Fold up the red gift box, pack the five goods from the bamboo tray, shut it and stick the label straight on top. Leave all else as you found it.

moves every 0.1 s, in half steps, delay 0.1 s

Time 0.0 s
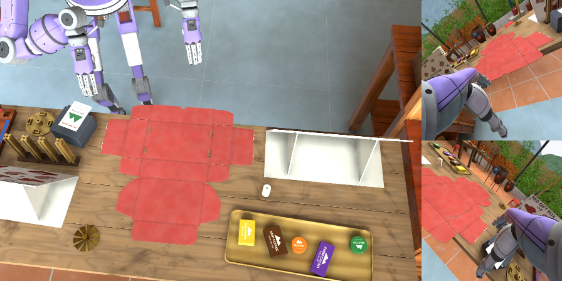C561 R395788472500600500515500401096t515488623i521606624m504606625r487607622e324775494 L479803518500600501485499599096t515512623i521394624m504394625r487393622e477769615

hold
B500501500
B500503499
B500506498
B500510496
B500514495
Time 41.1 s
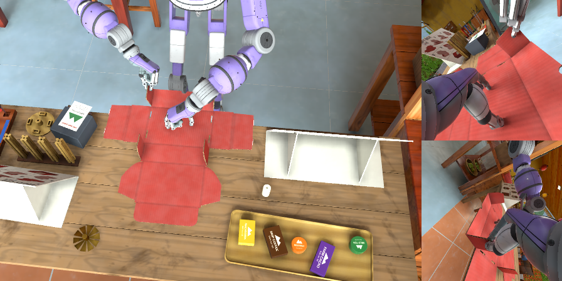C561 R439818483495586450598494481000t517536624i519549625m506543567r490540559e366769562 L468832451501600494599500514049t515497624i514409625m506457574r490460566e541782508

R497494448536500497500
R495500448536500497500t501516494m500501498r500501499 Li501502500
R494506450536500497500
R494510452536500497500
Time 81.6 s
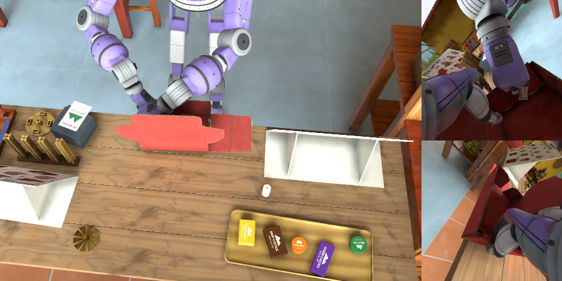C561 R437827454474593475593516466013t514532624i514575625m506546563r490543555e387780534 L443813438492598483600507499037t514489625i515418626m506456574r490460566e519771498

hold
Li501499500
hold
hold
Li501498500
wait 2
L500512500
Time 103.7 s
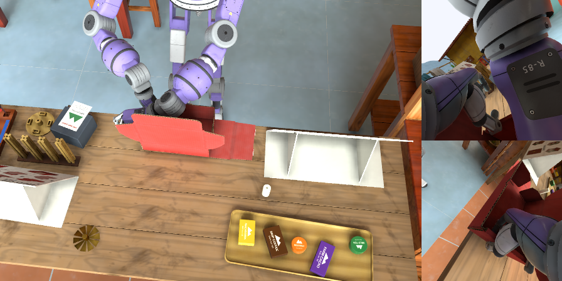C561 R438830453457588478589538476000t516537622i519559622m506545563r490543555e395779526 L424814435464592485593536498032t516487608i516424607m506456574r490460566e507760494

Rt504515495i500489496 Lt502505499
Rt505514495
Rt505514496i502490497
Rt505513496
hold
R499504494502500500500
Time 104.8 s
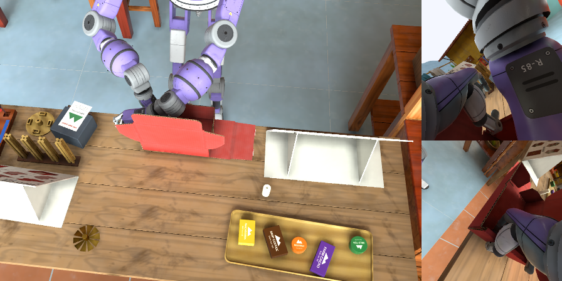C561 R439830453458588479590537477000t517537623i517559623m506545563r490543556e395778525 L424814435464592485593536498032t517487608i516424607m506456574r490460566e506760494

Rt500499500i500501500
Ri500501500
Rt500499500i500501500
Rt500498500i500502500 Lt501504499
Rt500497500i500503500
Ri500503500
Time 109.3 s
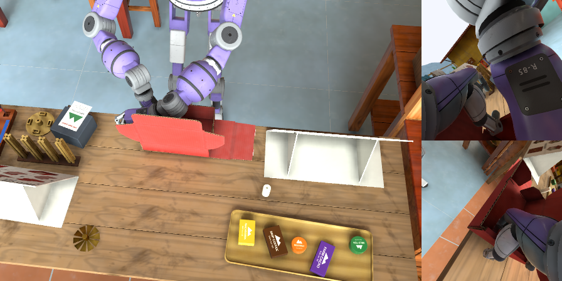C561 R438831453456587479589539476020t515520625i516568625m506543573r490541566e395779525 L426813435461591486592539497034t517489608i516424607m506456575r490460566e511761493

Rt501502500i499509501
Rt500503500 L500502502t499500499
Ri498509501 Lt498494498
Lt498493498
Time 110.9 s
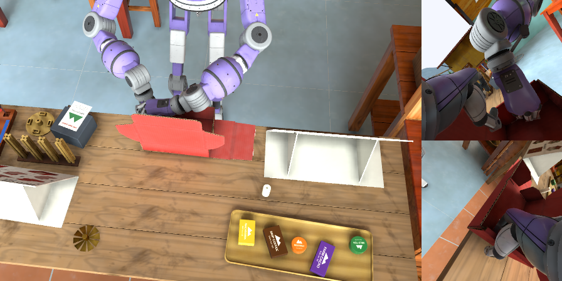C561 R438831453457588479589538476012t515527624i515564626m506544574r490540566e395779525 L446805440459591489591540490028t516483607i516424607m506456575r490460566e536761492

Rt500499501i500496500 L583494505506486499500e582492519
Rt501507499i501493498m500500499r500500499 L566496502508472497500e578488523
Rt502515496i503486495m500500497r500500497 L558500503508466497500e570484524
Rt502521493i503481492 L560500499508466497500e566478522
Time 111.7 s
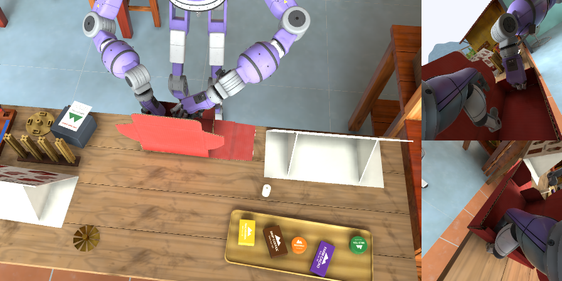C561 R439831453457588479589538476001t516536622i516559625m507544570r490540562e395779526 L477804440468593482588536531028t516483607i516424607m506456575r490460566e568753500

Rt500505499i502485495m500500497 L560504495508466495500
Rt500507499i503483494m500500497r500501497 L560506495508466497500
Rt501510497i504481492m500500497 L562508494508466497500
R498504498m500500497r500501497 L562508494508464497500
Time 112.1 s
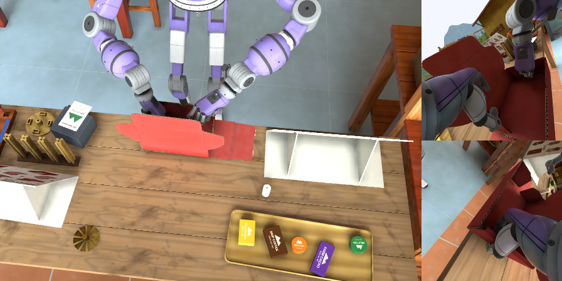C561 R439831453457588479590538476002t515535622i516559625m507544566r490541559e395779526 L491805439476595480578531554028t516483607i516424607m506456575r490460566e576746504

Ri503481492m500500497r500501498 L562504494508464497500
Rm500501498 L564502494506464497500
L564504494506464495500
L560506495508466495500
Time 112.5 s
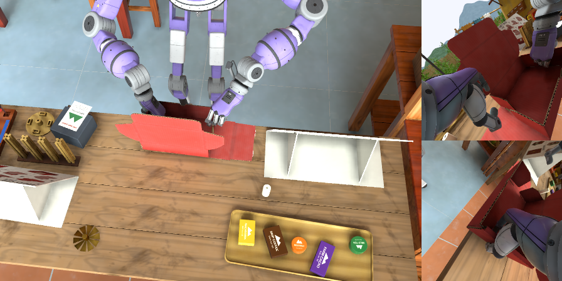C561 R439831453458588478590537476001t517536622i518558625m507545563r490542556e395779526 L505806438483596479561527574028t516483607i516424607m506456575r490460566e583750512

L555508489508464497500
L551510481506464497500
L543516468504468498500
L538524452504470498500
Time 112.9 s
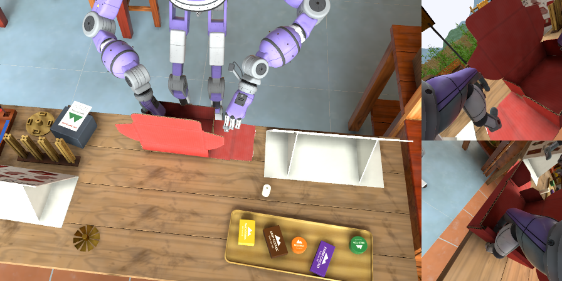C561 R439831453458588478590537476001t516536622i518558625m507545563r490542556e395779526 L517808435490598481540522589028t516483607i516424607m506456575r490460566e586752516

L524538432502472498500
L510546413500474498500e440530453
L505548403500474498500e425528446
L503550403498474498500e417530447
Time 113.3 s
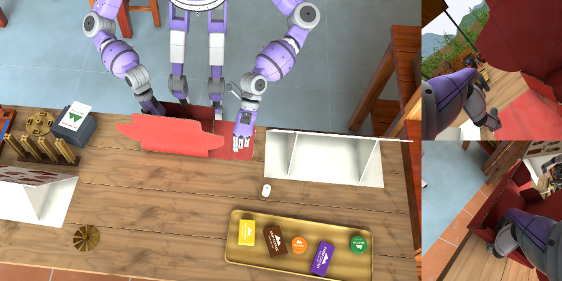C561 R439831453458588478590537476001t516536622i518558625m507545563r490542556e395779526 L522816419495598481520520596028t516483607i516424607m506456575r490460566e577757510

L499566422498480500500e414534458
L493576446498488500500
L496550472498494498500
hold
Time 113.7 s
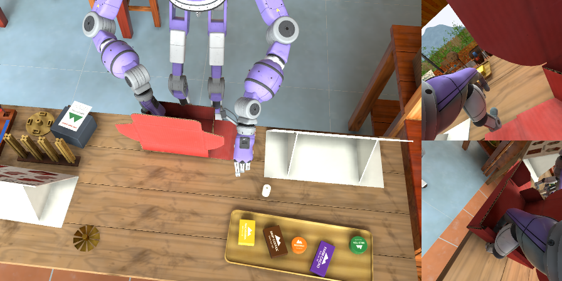C561 R439831453458588478590537476001t516536622i518558625m507545563r490542556e395779526 L522830404497598481508519598028t516483607i516424607m506456575r490460566e560763501

hold
hold
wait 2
Rt501508498i502481492r500501499 L498500498
hold
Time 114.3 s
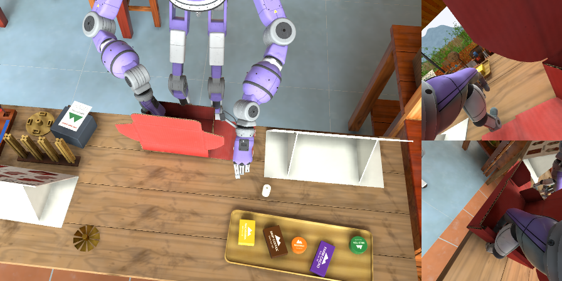C561 R439831453458588478590537476001t516536622i518558625m507545563r490542556e395779526 L522831404498598480507520598028t516483607i516424607m506456575r490460566e557765500

hold
hold
L498522500500502500500
L496540502500504500500
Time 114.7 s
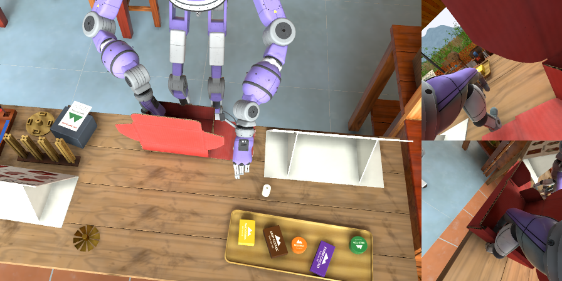C561 R439831453458588478590537476001t517535622i518558625m507545563r490543556e395779526 L522831403498598480508520598028t516483607i516424607m506456575r490460566e557765500

L499530510
R498504502 L502510518
R497504512 L510508527
R494502525502500504500 L517508535
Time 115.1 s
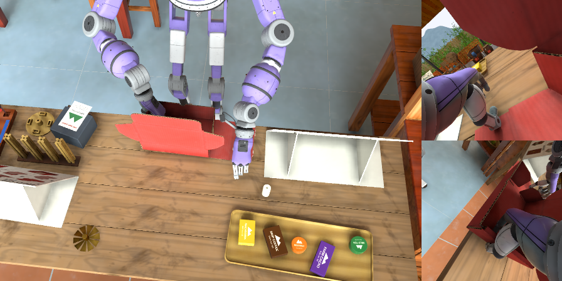C561 R439831453458588478590537476001t517535622i518558625m507545563r490543556e395779526 L521835406498598480509520597025t516480606i516424607m506456575r490460566e556767501

R493502531502498504500 L519508536t500503500
R491504529 L519508534t499504500
R492504521500500504500 L516508527t498504500
R493504513 L514504517t497504500
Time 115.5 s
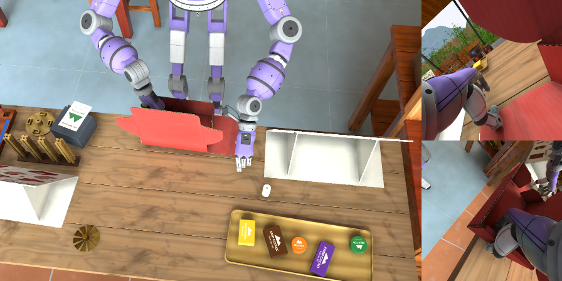C561 R438831459458588478590537477001t517536622i518558625m507545563r490543556e392779529 L524835413497598480509520598025t519480606i516424607m506456575r490460566e564768506

R493504507502500504500 L508488503t496505500
L503472492
L499474490t499501500e507482491
Lt501499500
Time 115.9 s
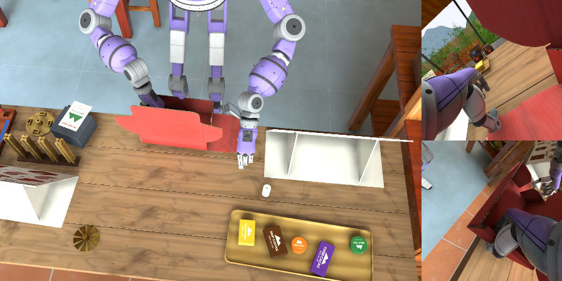C561 R437831460458588478590537478001t517536622i518558625m507545563r490543556e390779531 L525831413498598480509520598029t515484607i516424607m506456575r490460566e566767507

hold
hold
L505476534502502502500t500502502i499497502
L512458569503504506500t499508509i499491510
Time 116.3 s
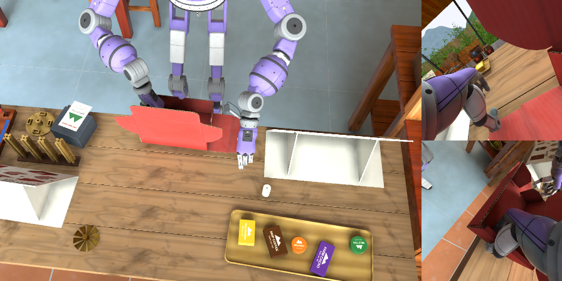C561 R437831460458588478590537478001t517536622i518558625m507545563r490543556e390779531 L525831414498598480509520598028t516483607i516424608m506456575r490460566e567766506

L522468590505504508500t499511514i499486517
L523488600507506509500t498515514i500487514
L523494602507506511500t499517508i500485506
L525496604507506513500t501517502i500487500e564462567
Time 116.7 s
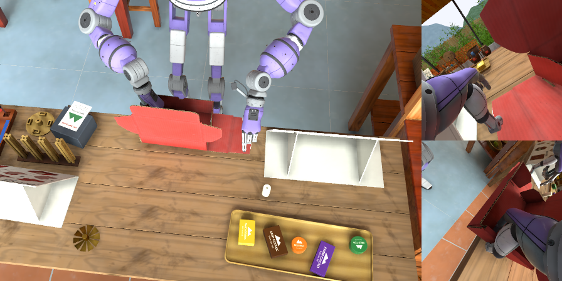C561 R437831460458588478590537478001t517536622i518558625m507545563r490543556e390779531 L530825434491598483512518598051t514498623i515407625m506456575r490460566e582761518

L531500602507508515500t502511500i500490499e560454569
L537508601506508520500t500506499e555452571
L547516598506506528500t500502500
L552526588507506534500
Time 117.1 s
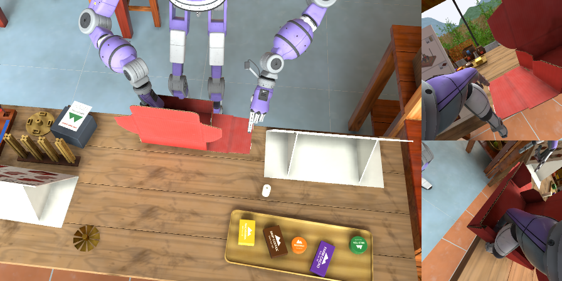C561 R437831460458588478590537478001t517536622i518558625m507545563r490543556e390779531 L536825456478597487514516598072t515512623i515395624m506456575r490460566e596753533

L546542566505506534500
Rt501507498i502480491 L536560543503506532500
L524566526502504528500
L514564517502504522500
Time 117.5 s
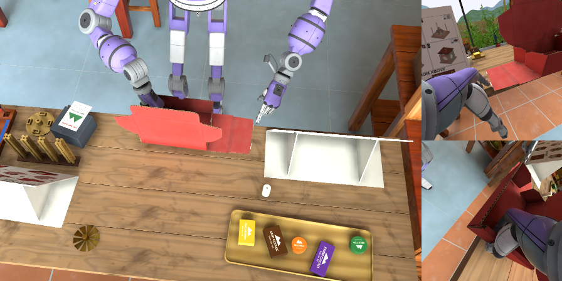C561 R437831460458588478590537478001t517535622i518558625m507545563r490543556e390779531 L545835468455589492515516598072t515513623i515395624m506456575r490460566e600750545

L489550507501502512500
L468536505
L474520502
hold
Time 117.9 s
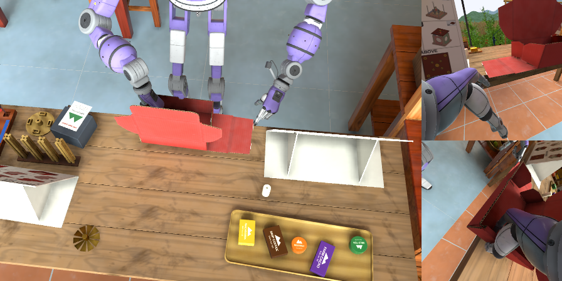C561 R437831460458588478590537478001t517535622i518558625m507545563r490543556e390779531 L542845471448585493515517597072t515513623i515395624m506456575r490460566e596761547

hold
hold
hold
L500482498
L498460498
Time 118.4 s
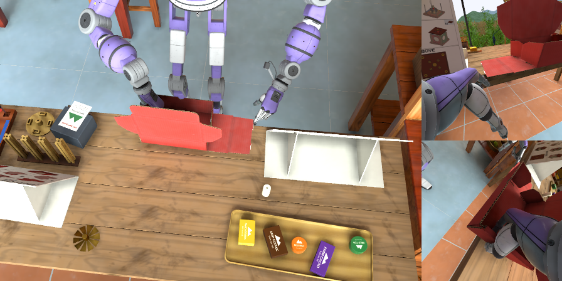C561 R437831460458588478590537478001t517535622i518558625m507545563r490543556e390779531 L541845470448585493515517598072t515513623i515395624m506456575r490460566e596762547

L494446497500500496500
L486442495499498492500
L473438492497498486500
L461440493492498483500i501499500
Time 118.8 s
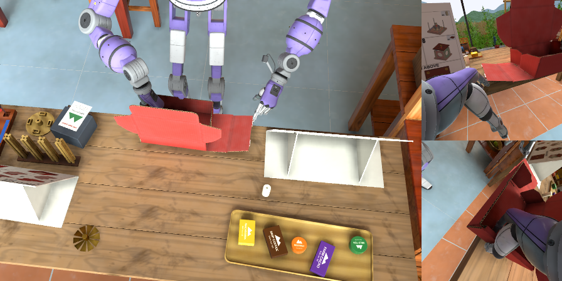C561 R437831460458588478590537478002t517534622i518557624m507545563r490543556e390779531 L539833469452587492514517598072t515513623i514395624m506456575r490460566e599754547

L448446499488496479500
L436450504484496475500e493512495
L428456506478496476500i502500500e485534493
L428464504472494480500e476556498
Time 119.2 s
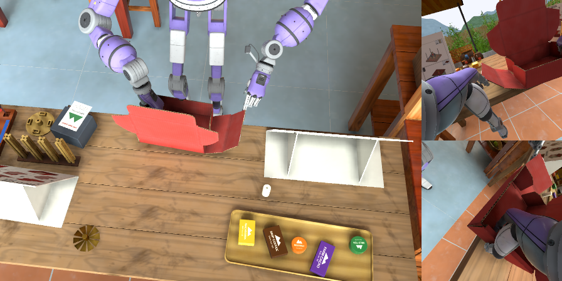C561 R437831460458588478590537478002t518534622i518556624m507545563r490543556e390779531 L528821469467593481514525596072t515512623i515395624m506456575r490460566e600752546

Rt500511498i501484493 L432476506469494487500e468574507
L440484503469494491500i500498499e463574511
L464494501479496494500
L488498499
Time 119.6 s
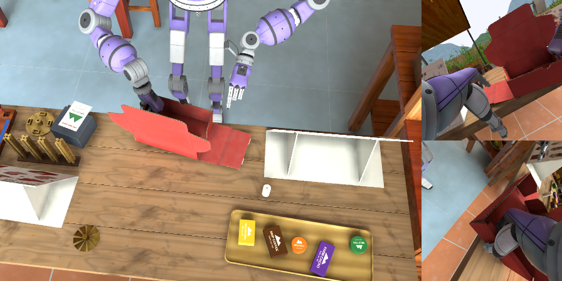C561 R437831460458588478590538478001t518534623i517555624m507545563r490543556e390779531 L515816469477589460513544589070t515512623i516398625m506456575r490460566e593766547

Rt500508498i502486494
Rt500510497i503484493
hold
hold
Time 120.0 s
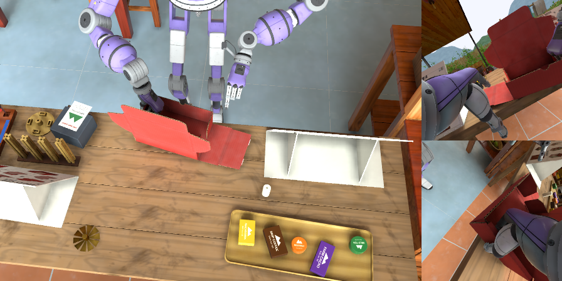C561 R437831460458588478590538478001t518534623i519555624m507545563r490543556e390779531 L515816469478588459513545589070t515512623i516399625m506456575r490460566e592768547

R502502502500500504500t500520492i502475486r500500501 L520500504506500503500
R500502502500498504500t500527488i502469481 L543498508511500507500
R500500500502494504500t500529487i504467480 L551498509513502509500
R500500498502488502500t501528488i506469481 L549500510513502509500
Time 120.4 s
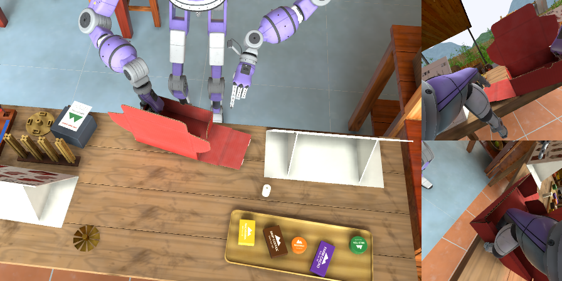C561 R437831460458588477590538479000t518535622i517555624m507545563r490543556e390779531 L520816471475590463512540591070t515512623i516399625m506456575r490460566e595762548

R500500500500484502500t501525490i506471484r500500499 L549502508515500507500
R498500502500482504500t500518494i504479490m500500499 L547506506515500507500
R498500502500478502500t499517494i504480490 L545508504513502509500
R498500502500478502500t499520492i505476487 L540512502511504509500
